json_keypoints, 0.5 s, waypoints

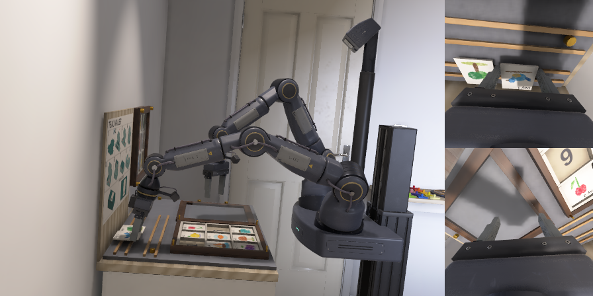R 483 -77 959, 0 0 -100, 57 82 0, 81. L 725 238 883, 21 1 -98, 0 100 1, 76. Base. Camera 521 1636 1332, -3 -99 -11, -100 2 8
{"right": {"points": [482.7, -76.5, 1079.1, 454.5, -118.2, 959.1, 511.5, -35.2, 959.1]}, "left": {"points": [700.4, 237.5, 1000.1, 725.1, 286.1, 883.0, 725.4, 190.4, 882.4]}, "base": [0.0, 0.0, 0.000]}

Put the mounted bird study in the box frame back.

{"right": {"points": [482.5, -76.3, 1079.2, 454.3, -118.0, 959.3, 511.3, -35.0, 959.2]}, "left": {"points": [669.1, 241.0, 1053.7, 688.7, 287.6, 935.6, 688.9, 196.0, 935.1]}, "base": [-0.1, 0.0, 0.000]}
